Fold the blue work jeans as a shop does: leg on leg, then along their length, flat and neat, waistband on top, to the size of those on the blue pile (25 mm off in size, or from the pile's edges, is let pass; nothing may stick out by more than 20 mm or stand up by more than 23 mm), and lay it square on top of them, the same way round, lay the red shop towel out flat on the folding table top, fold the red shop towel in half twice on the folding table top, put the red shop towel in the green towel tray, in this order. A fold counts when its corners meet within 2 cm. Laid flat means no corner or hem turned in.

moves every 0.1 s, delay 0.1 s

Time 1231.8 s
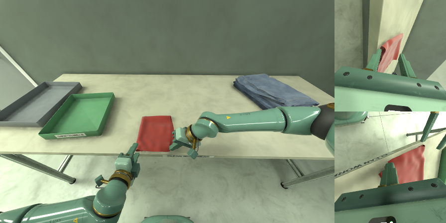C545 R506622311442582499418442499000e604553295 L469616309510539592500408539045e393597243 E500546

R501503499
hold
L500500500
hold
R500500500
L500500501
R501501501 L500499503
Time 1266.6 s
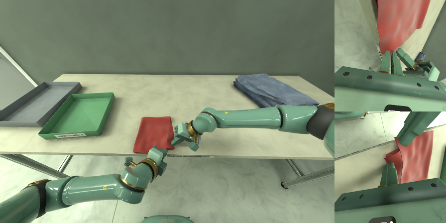C545 R509624319442582499418442499000e603553295 L501619306540559570530420551008e407601260 E500546

L496498489509500495500e487498489
L497500490510500495508
L497502492510500494500
L498505493509500495503
L499509495506500497500
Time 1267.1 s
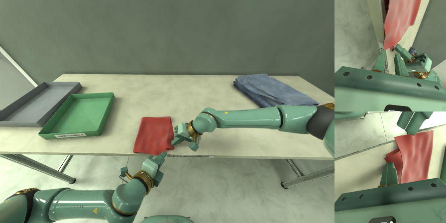C545 R509624319442582499418442499000e603553295 L499618301545543578522410537026e401600254 E500546

L500510497
L499507499
hold
hold
L500500500
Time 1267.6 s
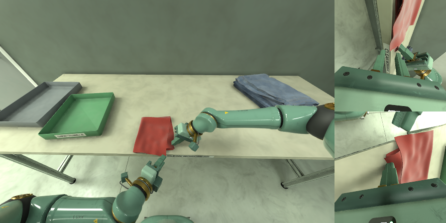C545 R509624319442582499418442499000e603553295 L499622300546540579520408534026e401601252 E500546

L500500501
L502501503
L504501505
L504501506
L504500506
L503500506
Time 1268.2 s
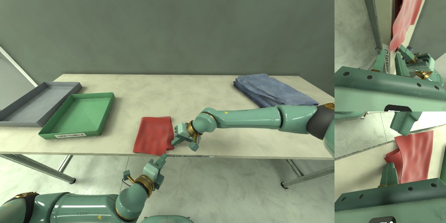C545 R509624319442582499418442499000e603553295 L501622302546540579520408534026e403601254 E500546

L503500506501500499500
L503500507
L504500507
hold
hold
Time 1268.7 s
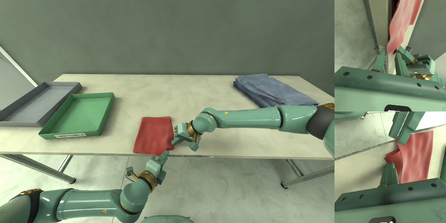C545 R509624319442582499419442499000e603553295 L503622305547538580520408533026e405602256 E500546

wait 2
L501500500500500500497
L502500500499500500494
hold
L501499500500500500495
hold
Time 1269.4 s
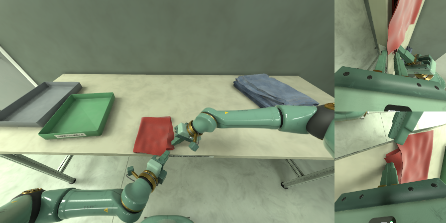C545 R509624319442582499418442499000e603553295 L503623305546539579520408534016e405602256 E500546

L500499500500500500494
L500500500
L499502499
hold
L499502499500501500491
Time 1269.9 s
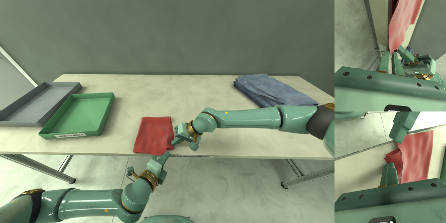C545 R509624319442582499418442499000e603553295 L503623305546539579520408534009e405602255 E500546

L499502499
L499502499
hold
hold
hold
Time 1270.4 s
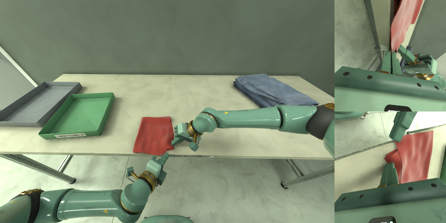C545 R509624319442581499419442499000e603553295 L503623305547539579520408533002e405602255 E500546

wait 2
L498497499500499500500
L498493499
L498490500
L499489500e500498505
L500487502
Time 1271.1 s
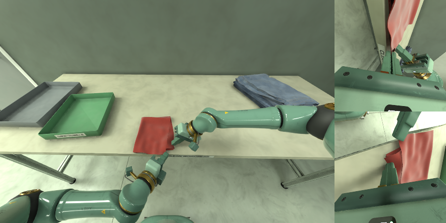C545 R509624319442582500419442499000e603553295 L502620304546539580520408534002e404601256 E500546

L500487504
L501489504
L502490504
L504490505
L505492506
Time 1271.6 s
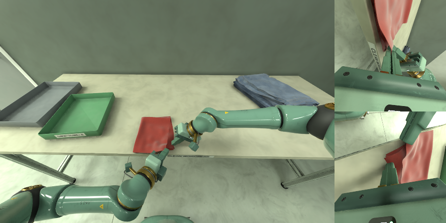C545 R509624319442582499418442499000e603553295 L503614307546539580520408534002e406601258 E500546

L507493507
L508495507
L508498506
L508501505
L508504506
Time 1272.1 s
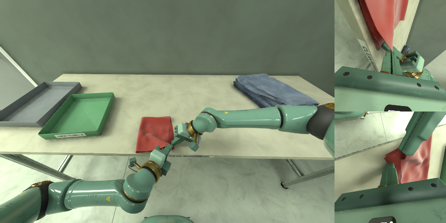C545 R509624319442582499418442499000e603553295 L507612310546539580520408533002e410602261 E500546

L508506506
L508507504
L506508503
L505510502
L503510501
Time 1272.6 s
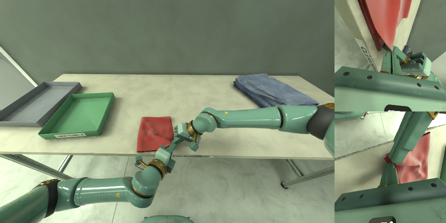C545 R509624319442582499418442499000e603553295 L511616313546539580520408533002e414603262 E500546

L502507500
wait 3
L499499500
L499500500
L500502501
L500503501
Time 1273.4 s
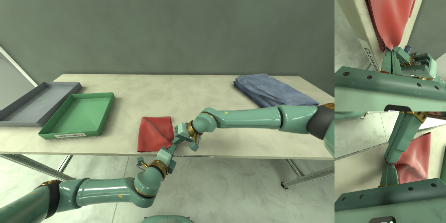C545 R509624319442582499419442499000e603553295 L512618313546539580520408533002e414603262 E500546

L499503500
L499503500e500498502
L499503501
L499503501
L499504500
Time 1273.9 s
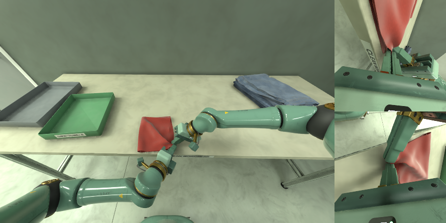C545 R509624319442582500418442499000e603553295 L512620313546539580520408533002e414603262 E500546

L500504500
hold
hold
L500501500499500500500
hold
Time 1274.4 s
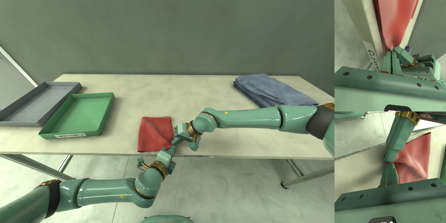C545 R509624319442582500418442499000e603553295 L511621313546539580520408533002e414603262 E500546

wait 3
L500501501
hold
hold
R504495501
R509489503
R510485507
R508487511
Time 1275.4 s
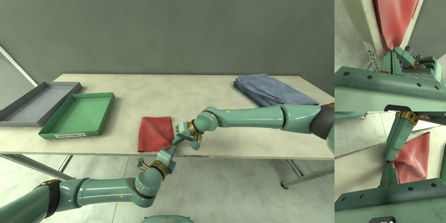C545 R511621320442582499418442499000e606551294 L512621313546539580520408534002e414603262 E500546

R503489515
R499491517
R496493519
R494495520
R493497520
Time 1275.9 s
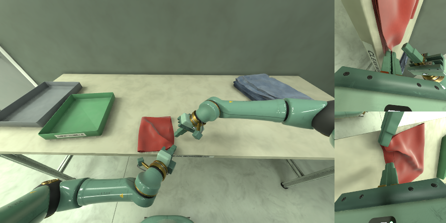C545 R511616329442581499419442499000e603549296 L512621313546539580520408534002e414603262 E500546

R492498520
R491499520
R489500519
R488500519
R487501518
